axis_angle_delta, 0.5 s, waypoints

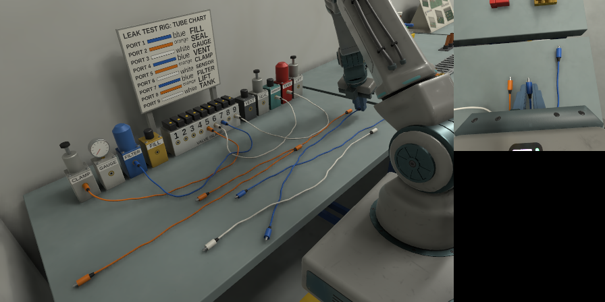R 404 -434 895, -1 -42 -91, -100 2 0, 12. Base. Camera -41 506 1353, 68 -51 -52, -65 -75 -12

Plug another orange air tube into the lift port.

position: -1.4 -0.1 -2.9; rotation: -0.02 0.00 -1.00 3.3; gripper: 2.3
base: 0.0 0.0 0.0
